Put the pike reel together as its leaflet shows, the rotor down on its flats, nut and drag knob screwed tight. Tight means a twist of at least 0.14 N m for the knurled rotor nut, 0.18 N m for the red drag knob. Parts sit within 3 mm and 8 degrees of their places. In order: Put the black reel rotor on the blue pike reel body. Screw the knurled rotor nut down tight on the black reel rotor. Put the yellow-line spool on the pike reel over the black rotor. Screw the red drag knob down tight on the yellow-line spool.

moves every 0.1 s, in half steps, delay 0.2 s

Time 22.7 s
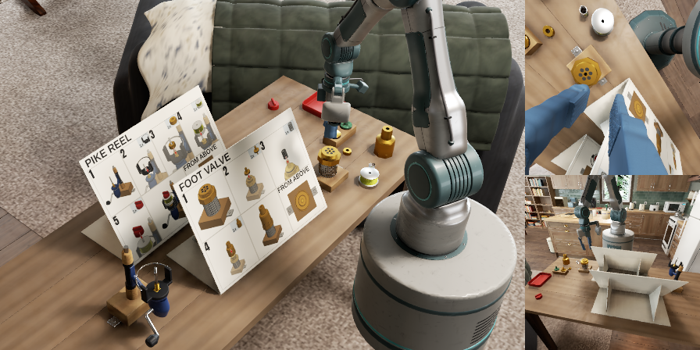C541 R563807643498599489483489402032e589671597

R549570610502550499500
R547580604502546499500
R535594583502542499500
R522604560503534501500
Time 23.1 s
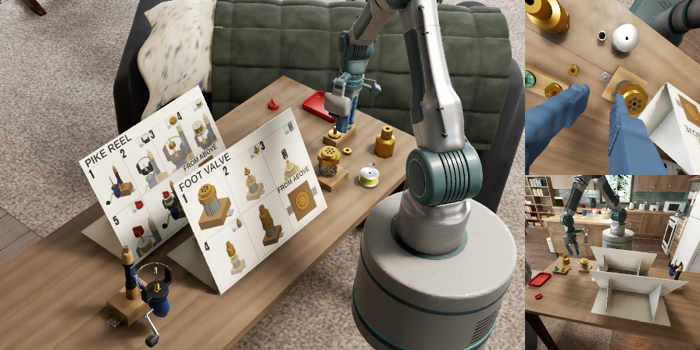C541 R572819663495599489453488412032e592681612

R510596533503520500500
R503576513503508500500
R501542501
R500516497
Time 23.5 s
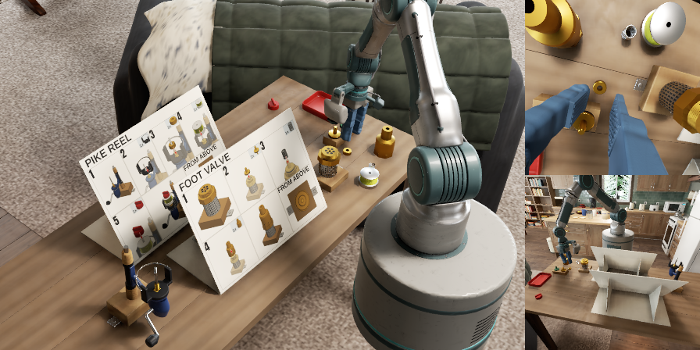C541 R578840677492599490434488426032e593700628

hold
hold
hold
hold
